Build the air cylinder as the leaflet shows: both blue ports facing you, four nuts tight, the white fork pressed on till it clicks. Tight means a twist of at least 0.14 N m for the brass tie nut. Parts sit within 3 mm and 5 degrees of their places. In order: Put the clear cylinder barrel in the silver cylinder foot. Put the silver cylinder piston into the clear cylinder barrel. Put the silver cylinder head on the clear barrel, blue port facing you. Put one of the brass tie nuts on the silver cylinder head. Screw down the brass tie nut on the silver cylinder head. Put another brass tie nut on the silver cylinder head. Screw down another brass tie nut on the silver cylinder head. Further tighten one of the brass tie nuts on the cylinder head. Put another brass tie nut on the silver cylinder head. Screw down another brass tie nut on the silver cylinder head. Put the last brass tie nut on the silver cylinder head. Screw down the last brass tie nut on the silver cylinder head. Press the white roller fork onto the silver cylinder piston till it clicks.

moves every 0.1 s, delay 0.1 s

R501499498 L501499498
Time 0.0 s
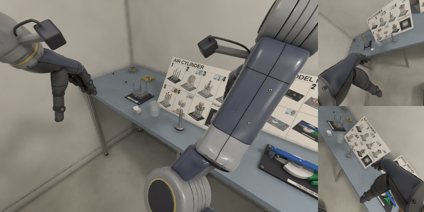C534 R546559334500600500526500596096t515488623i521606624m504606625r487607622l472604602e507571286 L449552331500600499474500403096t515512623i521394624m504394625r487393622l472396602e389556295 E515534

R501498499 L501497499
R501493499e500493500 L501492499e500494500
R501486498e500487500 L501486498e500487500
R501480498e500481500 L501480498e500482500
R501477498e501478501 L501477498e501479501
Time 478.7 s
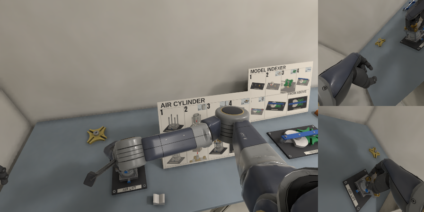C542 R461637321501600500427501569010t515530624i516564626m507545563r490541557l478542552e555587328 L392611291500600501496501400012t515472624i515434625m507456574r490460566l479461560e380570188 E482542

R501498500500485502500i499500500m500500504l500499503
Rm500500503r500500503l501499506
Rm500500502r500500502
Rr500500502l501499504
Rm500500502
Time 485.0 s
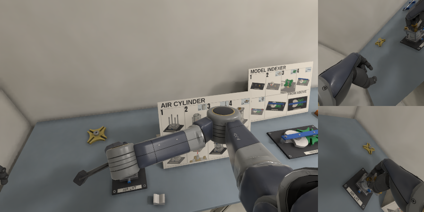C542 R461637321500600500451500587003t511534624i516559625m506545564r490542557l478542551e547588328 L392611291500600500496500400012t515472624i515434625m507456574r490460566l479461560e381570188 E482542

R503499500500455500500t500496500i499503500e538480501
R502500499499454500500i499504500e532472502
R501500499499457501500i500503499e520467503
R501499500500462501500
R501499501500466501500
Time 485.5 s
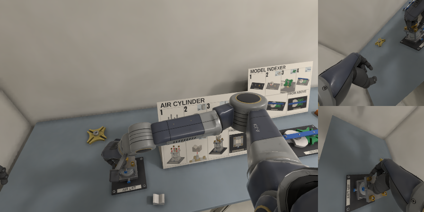C542 R461637320501600500405501531009t510530624i515563625m506544565r490540558l478541552e561575329 L392611291500600500496500400012t515472624i515434625m507456574r490460566l479461560e380570188 E482542

R500498501500471502500t501499500m500500501r500500501l501500501
R501498501500483502500t502499500m500499503r500500502
Rt503499501i500500501m500498504l500500502
R501499499t503500501i499501501m500499504r500501504l501498503
Rm500499504r500500504l500499505
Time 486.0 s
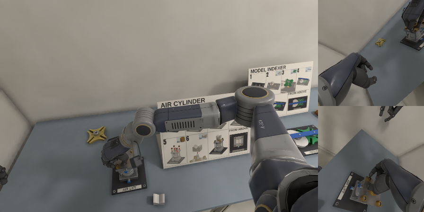C542 R461637321500600500400500491010t512529624i516564625m506543568r491540559l479541553e563572329 L392610291500600500496500400012t515472624i515434625m507456574r490460566l479461560e380570188 E482542

R501500499500504500500t502500500m500500502
R501500499500517500500m500500502e503515497
R501500499500530500500m500500502r499500502l500500502e502528494
R501499499500537500500
R500498499500535501500m500501502r500500502
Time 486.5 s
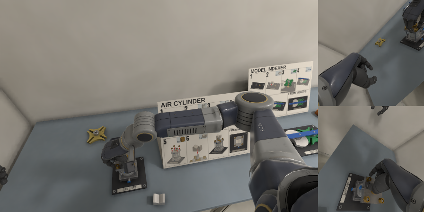C542 R461637321500600500401500515010t514529624i515565625m506542572r490540564l478539558e564578328 L392610291500600500496500400012t515472624i515434625m507456574r490460566l479461560e380570188 E482542

R500498499501521501500
Rr500500501
Rm500501501
R501500500500500500500
Rt501505500i501495500
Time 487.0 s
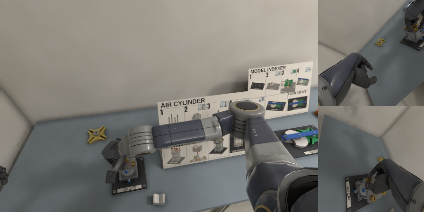C542 R461637321500600500411500546010t515529624i515565625m507543573r490540566l478539559e561583328 L392611291500600500496500400012t515472624i515434625m507456574r490460566l479461560e381570188 E482542

hold
Rt500504500i500494500
Ri500495500
Rt500499500i501495500
Ri501494500
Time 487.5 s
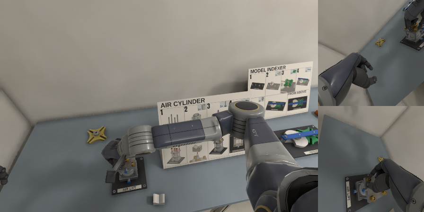C542 R461637321500600500411500546004t515532625i516559626m507544574r490540566l478539559e561583328 L392611291500600500496501400012t515472624i515434625m507456574r490460566l479461560e380570188 E482542

Rt501509498i502491497
Rt502523492i503479490m500500497r500500498l501500498
Rt504534484i506468481r500500497
Rt504535483i503467480m500500497l501500497
Ri498477486m500500497r500500497
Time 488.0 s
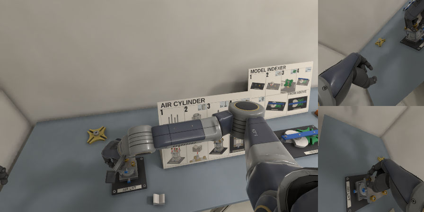C542 R461637320500600500411500546000t514536623i524548623m507544572r490540564l479539558e561583328 L392611291500600500496500400012t515472624i515434625m507456574r490460566l479461560e380570188 E482542

Ri502489493m500500497r500500497l501500498
Rm500500497l501500498
Rt509529486i502490494m500500497r500500497l500500498
Ri502489493m500500497l500500498
R498498505501502501500m500500497r500501497l500500498
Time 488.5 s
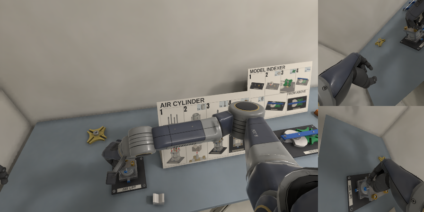C542 R461637320500600499411500546000t509540622i520535616m507544568r490540560l479539555e561584328 L391611292500600501496501400012t515472624i515434625m507456574r490460566l479461560e380570189 E482542

R498498505501507500500t510531485i503488492m500500497l500501498
R498498505501512500500r500501498l500501498
R498498504501515501500m500501498r500501498
R498498504501514501500l500501499
R498498504501508500500m500501499r500501499l500501499
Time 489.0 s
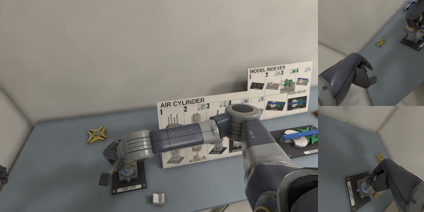C542 R461637320500600499419500559000t509541622i520534617m507544564r490541557l478540552e558586328 L392611292500600501496501400012t515472624i515434625m507456574r490460566l479461560e380570189 E482542

R497498504501503500500t510529485i502492494r499502499
R496498505
R496498505501501501500
R496498505501502501500
hold
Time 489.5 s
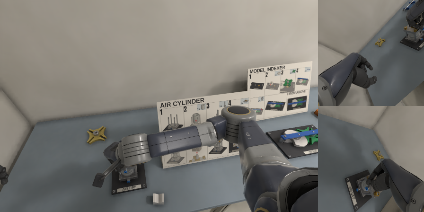C542 R461637320501600499424501565000t509543621i521531615m507545563r490543556l478541551e556588328 L391611292500600501496501400012t515472624i515434625m507456574r490460566l479461560e380570189 E482542

hold
R497498505501501501500
hold
R496498504501501501500e497496502
hold
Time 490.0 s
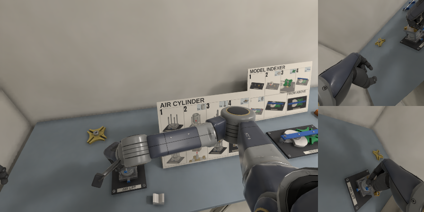C542 R461637320500600499425501567000t509543621i521531615m507545563r490543556l478541551e556588328 L391610292500600501496501400012t515472624i515434625m507456574r490460566l479461560e380570189 E482542

hold
R497497505
R496492505
R496487504
R496486504
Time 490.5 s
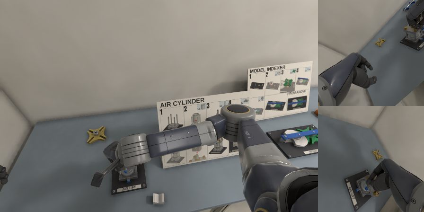C542 R461635321500600500426500567000t509546620i521531615m507545563r490543556l478541551e556586328 L391610292500600501496501400012t515472624i515434625m507456574r490460566l479461560e380570189 E482542

R498491501500500500500t509521489
R501495499
hold
hold
hold
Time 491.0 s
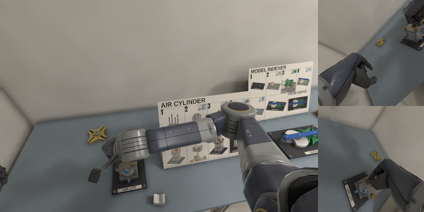C542 R461632321500600500426500567000t510553617i521532615m507545563r490543556l478541551e556585328 L392610291500600501496501400012t515472624i515434625m507456574r490460566l479461560e380570188 E482542

Rt509516491
Rt507507497i500501500m500500502r500499502l500499501
Rt505489504i497519507m500499504r500498506l501498506
R501499499t503477506i495529509m500497508r500499506l501498505
Rt503477506m500499509r500498508
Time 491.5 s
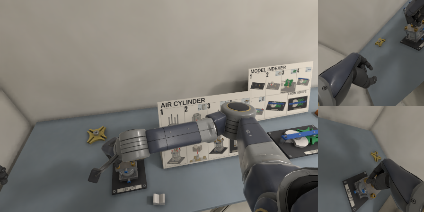C542 R461632321500600500426500567000t509549619i520538617m507544567r490541561l478539555e556585328 L392611291500600500496500400012t515472624i515434625m507456574r490460566l479461560e380570188 E482542

Ri496527509m500500507l500500502
Rt506488503m500500502l500500502
Rt503496501m500500502
Rl501500502
hold
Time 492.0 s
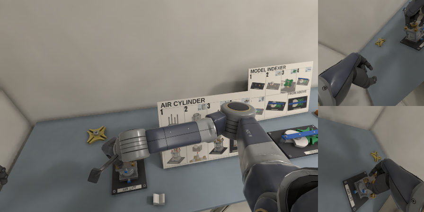C542 R461632321500600500426500567011t514528624i516565626m507543574r490540566l478539558e556585328 L392610291500600500496500400012t515472624i515434625m507456574r490460566l479461560e380570188 E482542

hold
Rl500500501
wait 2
R501504500500494500500
R501509500500487500500
R502510500500486500500
R502508500500487501500e511496499
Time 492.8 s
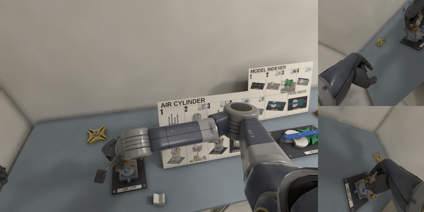C542 R461635321500600500418500558011t515528624i516565626m507543575r490540566l478539559e558585328 L392610291500600500496501400012t515472624i515434625m507456574r490460566l479461560e380570188 E482542

R502505500500492501500e507498499
Re502501499
hold
hold
Rt500505500i500494500
hold
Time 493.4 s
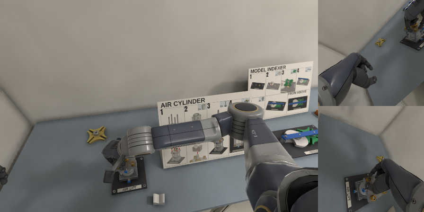C542 R461636321500600500413500549011t515528624i516565626m507543575r490540566l478539559e561584327 L392610291500600500496501400012t515472624i515434625m507456574r490460566l479461560e380570188 E482542

Rt500505500i500493500
Rt500505500i501493500
Rt500505500i501493500
Rt501506498i502492497m500500499
Rt503520492i504479490m500500497r500501498l501500498
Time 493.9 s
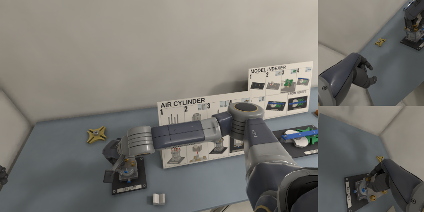C542 R461636321500600500413500550003t515533625i516558627m507543575r490540566l478539559e561584327 L392610291500600500496500400012t515472624i515434625m507456574r490460566l479461560e380570188 E482542

Rt504532485i506468482r500500497
Rt504535482i506465479m500500497l501500497
Rm500500497r500500497
Rm500500497r500500497l501500498
Rt505534483m500500497l501500498
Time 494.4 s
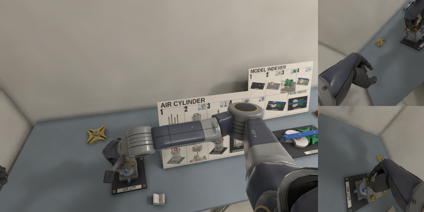C542 R461637321500600500413500550000t515535624i517556626m507543571r490540563l479539557e561585327 L392610291500600500496500400012t515472624i515434625m507456574r490460566l479461560e380570188 E482542

Rm500500497r500500497l500500498
hold
Rm500500497r500501497l500500498
R501498499
Rm500500497r500501498l500501498
hold
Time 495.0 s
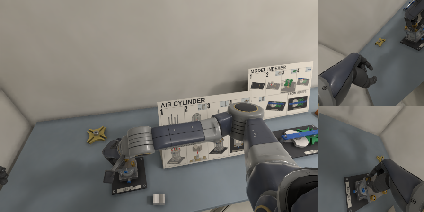C542 R461637321500600500413500550000t515535624i517556626m507544565r490540558l479539553e561585327 L392610291500600500496500400012t515472624i515434625m507456574r490460566l479461560e380570188 E482542

hold
R501498499500506500500t506534483i507466480m500501499r500501499l500501499
R501498499500513500500
R501498499500515500500
R501498499500513500500r499501499l500501499
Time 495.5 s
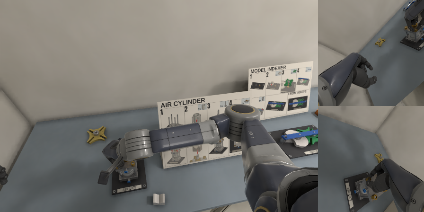C542 R461637321500600500420500560000t513535624i516556625m507544563r490542557l478541551e559586327 L392610291500600500496500400012t515472624i515434625m507456574r490460566l479461560e380570188 E482542

R501498499500508500500e492500501
hold
R502499500501501500500
R502498500500502500500
Rt510534483i507466481r500501500
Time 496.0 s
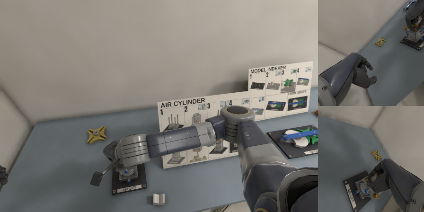C542 R461637321499600500427499568000t512535624i516556625m507545563r489542556l478542551e556587327 L392610291500600500496500400012t515472624i515434625m507456574r490460566l479461560e380570188 E482542

hold
R502498499501501500500
hold
R501499499500501500500
hold
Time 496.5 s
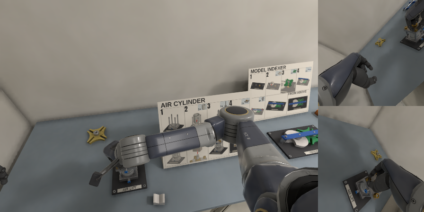C542 R461637321500600500428499569000t512535624i517556626m507545563r490543556l478542551e556588327 L392611291500600500496500400012t515472624i515434625m507456574r490460566l479461560e381570188 E482542

R502498499500501500500t511535483
hold
hold
R502499499500502500500
R501499499500504500500
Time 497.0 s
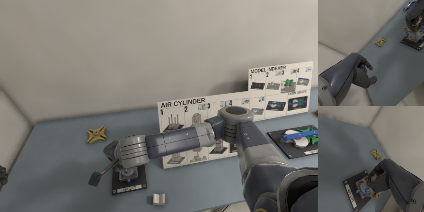C542 R461637321500600500429499570000t512535624i517556626m507545563r490543556l478542551e556588327 L392611291500600500496500400012t515472624i515434625m507456574r490460566l479461560e381570188 E482542

R501498499500504500500
R502498499500504500500t512535482
R502499500500504500500
R502499499500504500500
R502498499500505500500
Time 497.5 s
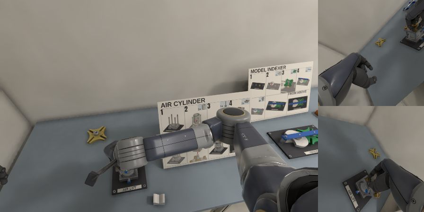C542 R461637321499600500435499576000t512535624i517556626m507545563r490543556l478542551e554589327 L392611291500600500496500400012t515472624i515434625m507456574r490460566l479461560e381570188 E482542

R502498499500504499500t514535482
hold
R502499499500501500500
hold
hold
R502499499500501500500
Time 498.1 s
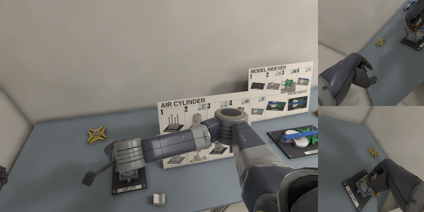C542 R461637321500600500437500578000t512535624i517556626m507545563r490543556l478542551e552590327 L392611291500600500496500400012t515472624i515434625m507456574r490460566l479461560e381570188 E482542

hold
R502498499500502500500
Rt516535482i507467481
hold
R502499499500501500500
R501499499500502500500
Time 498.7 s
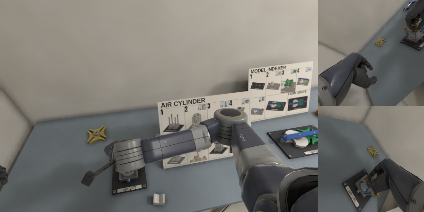C542 R461637321500600500439500579000t513535624i516556626m507545563r490543556l478542551e552590327 L392611291500600500496500400012t515472624i515434625m507456574r490460566l479461560e381570188 E482542

hold
hold
R502499499500502500500
R502498499500503500500
R501498499500503500500
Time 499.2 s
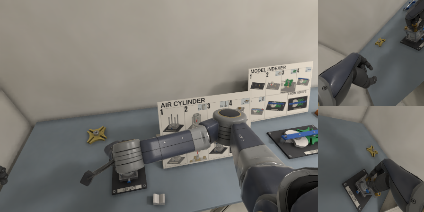C542 R461637321500600500441500581000t513535624i516556626m507545563r490543556l478542551e551590327 L392611291500600500496500400012t515472624i515434625m507456574r490460566l479461560e381570188 E482542

R501499499500503500500
R502499499500503500500e496497501
R502498499500503500500
R502499499500503500500
R502499499500503500500t516536481
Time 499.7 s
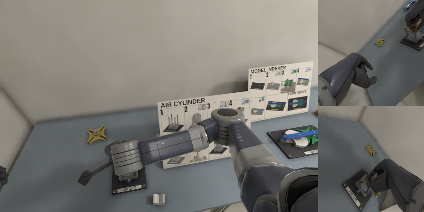C542 R461637321500600500444500583000t513535624i516556626m507545563r490543556l478542551e550590327 L392611291500600500496500400012t515472624i515434625m507456574r490460566l479461560e381570188 E482542

hold
hold
R501499499500502500500
hold
R501498499500503500500
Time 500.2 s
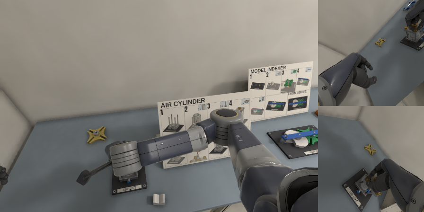C542 R461637321500600500447500585001t514535624i516556626m507545563r490543556l478542551e549590327 L392611291500600500496500400012t515472624i515434625m507456574r490460566l479461560e381570188 E482542

hold
R501499499500503500500
R502499499500503500500t516536481i507468482
R502498499500503500500
hold
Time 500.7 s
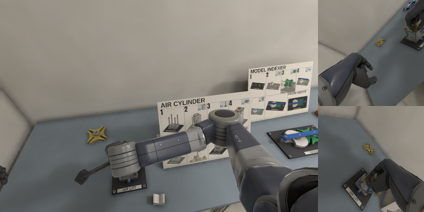C542 R461637321500600500450500587001t514535624i516556626m507545563r490543556l478542551e548591327 L392611291500600500496500400012t515472624i515434625m507456574r490460566l479461560e380570188 E482542

hold
R501499499500501500500
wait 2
R501499499500502500500
R501499499500503500500
R501499499500503500500
hold
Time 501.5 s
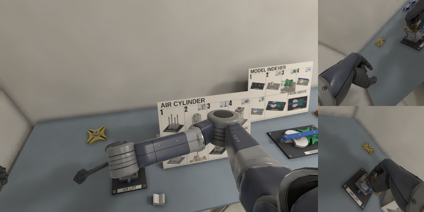C542 R461637321500600500453500588001t514535624i516556626m507545563r490543556l478542551e547591327 L392611291500600500496500400012t515472624i515434625m507456574r490460566l479461560e380570188 E482542

R501498499500502500500
R501498499500503500500
R501499499500503500500
hold
hold
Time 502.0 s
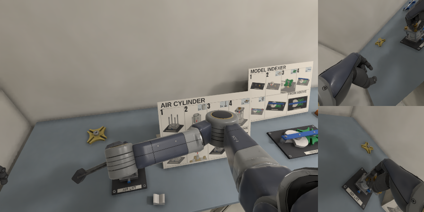C542 R461637321500600500456500590001t514535624i516556626m507545563r490543556l478542551e546592326 L392611291500600500496500400012t515472624i515434625m507456574r490460566l479461560e380570188 E482542

R502499499500502500500
hold
hold
R501499499500502500500
hold
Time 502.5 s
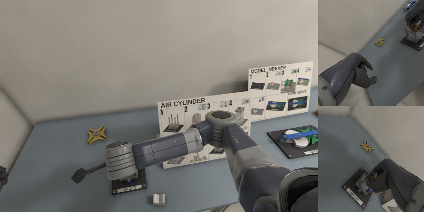C542 R461637321500600500457500590001t514535624i517556626m507545563r490543556l478542551e546592326 L392611291500600500496500400012t515472624i515434625m507456574r490460566l479461560e381570188 E482542

R501498499500502500500
R501499499500502500500
R501499499500502500500
hold
hold
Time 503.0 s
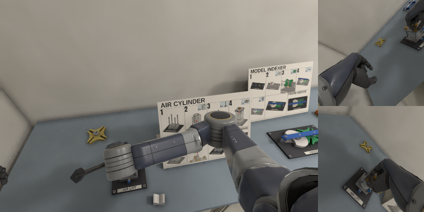C542 R461637321500600500459500591001t514535624i517556626m507545563r490543556l478542551e545592326 L392611291500600500496500400012t515472624i515434625m507456574r490460566l479461560e380570188 E482542

hold
R501499499500502500500
hold
R501499499500502500500
hold
hold
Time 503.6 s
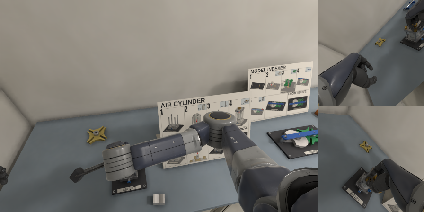C542 R461637321500600500461500592001t513535624i517556626m507545563r490543556l478542551e544592326 L392611291500600500496500400012t515472624i515434625m507456574r490460566l479461560e380570188 E482542

R502499499500502500500
hold
hold
hold
hold
R501499499500502500500
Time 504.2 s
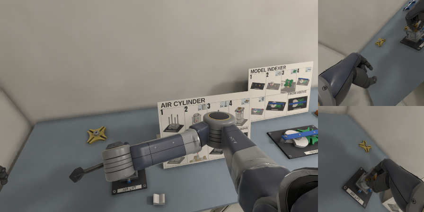C542 R461637321500600500462500592001t514535624i517556626m507545563r490543556l478542551e544592326 L392611291500600500496500400012t515472624i515434625m507456574r490460566l479461560e381570188 E482542

hold
hold
hold
R501499499500502500500
hold
hold
